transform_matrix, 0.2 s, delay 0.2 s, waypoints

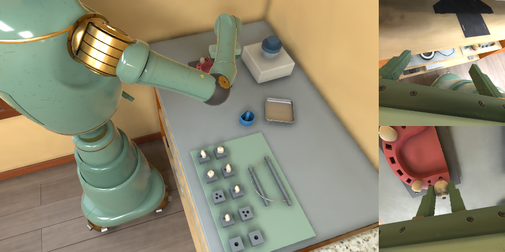R 482 -284 961, 0 0 -100, 78 -63 0, 24. L 267 32 804, 32 -69 -65, -86 -50 11, 110. Base. Camera -229 -713 1787, 42 36 -83, 64 -77 -1
right matrix: 0.632 0.775 0.001 0.482 0.775 -0.632 0.001 -0.284 0.002 0.000 -1.000 0.961; gripper: 0.024
left matrix: 0.404 -0.856 0.323 0.267 -0.522 -0.505 -0.688 0.032 0.752 0.109 -0.650 0.804; gripper: 0.110
base: 0.000 0.000 0.000

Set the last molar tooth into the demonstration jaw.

right matrix: 0.634 0.773 0.005 0.482 0.773 -0.634 0.002 -0.284 0.005 0.003 -1.000 0.951; gripper: 0.000
left matrix: 0.403 -0.858 0.318 0.267 -0.520 -0.500 -0.692 0.032 0.753 0.113 -0.648 0.804
